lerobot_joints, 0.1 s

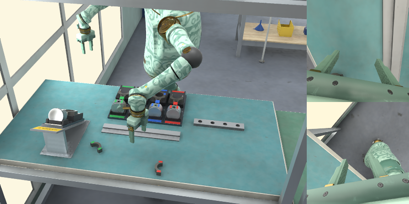R joints 88 40 -94 97 115 -99 -41, 480 -193 161, -1 0 -100, -77 -64 0, 50. L joints 56 99 -85 97 111 -67 -26, 276 592 92, 1 -1 -100, -67 -74 0, 88. Torso joints 398. Base. Camera 443 1848 1152, -15 -81 -57, -98 18 1
{"right_j1.pos": 88.3, "right_j2.pos": 39.9, "right_j3.pos": -94.1, "right_j4.pos": 97.1, "right_j5.pos": 115.1, "right_j6.pos": -99.5, "right_j7.pos": -41.5, "right_grip.pos": 46, "left_j1.pos": 56.4, "left_j2.pos": 99.2, "left_j3.pos": -84.5, "left_j4.pos": 97.2, "left_j5.pos": 111.0, "left_j6.pos": -67.1, "left_j7.pos": -26.1, "left_grip.pos": 80, "t1.pos": 398.4, "forward.pos": 0.0, "left.pos": 0.0, "turn_left.pos": 0.0}

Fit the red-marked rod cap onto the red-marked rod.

{"right_j1.pos": 88.3, "right_j2.pos": 39.9, "right_j3.pos": -94.1, "right_j4.pos": 97.1, "right_j5.pos": 115.1, "right_j6.pos": -99.5, "right_j7.pos": -41.5, "right_grip.pos": 46, "left_j1.pos": 54.9, "left_j2.pos": 99.1, "left_j3.pos": -86.3, "left_j4.pos": 88.1, "left_j5.pos": 116.0, "left_j6.pos": -64.5, "left_j7.pos": -30.4, "left_grip.pos": 80, "t1.pos": 398.4, "forward.pos": 0.0, "left.pos": 0.2, "turn_left.pos": 0.0}
